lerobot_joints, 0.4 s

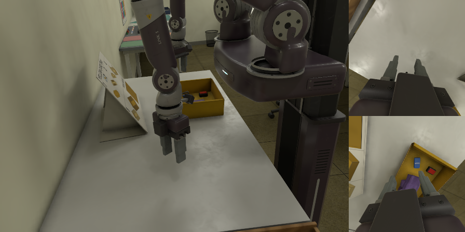R joints 54 32 23 119 -30 0 28, 249 -450 158, 6 -8 -99, -79 -61 1, 62. L joints -4 44 14 130 1 -8 41, 320 169 119, 0 0 -100, 61 -79 0, 46. Torso joints 786. Base. Camera 334 807 556, -3 -89 -45, -99 8 -8
{"right_j1.pos": 54.2, "right_j2.pos": 32.2, "right_j3.pos": 22.5, "right_j4.pos": 119.1, "right_j5.pos": -29.8, "right_j6.pos": 0.3, "right_j7.pos": 27.9, "right_grip.pos": 66, "left_j1.pos": -4.2, "left_j2.pos": 44.2, "left_j3.pos": 14.4, "left_j4.pos": 129.5, "left_j5.pos": 1.0, "left_j6.pos": -8.0, "left_j7.pos": 40.6, "left_grip.pos": 49, "t1.pos": 785.5, "forward.pos": 0.0, "left.pos": 0.0, "turn_left.pos": 0.0}

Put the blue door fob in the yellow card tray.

{"right_j1.pos": 46.4, "right_j2.pos": 42.6, "right_j3.pos": -0.3, "right_j4.pos": 132.5, "right_j5.pos": -26.9, "right_j6.pos": 0.8, "right_j7.pos": 26.0, "right_grip.pos": 74, "left_j1.pos": -4.2, "left_j2.pos": 44.1, "left_j3.pos": 14.4, "left_j4.pos": 129.6, "left_j5.pos": 1.0, "left_j6.pos": -8.0, "left_j7.pos": 40.6, "left_grip.pos": 48, "t1.pos": 785.5, "forward.pos": 0.0, "left.pos": 0.0, "turn_left.pos": 0.0}
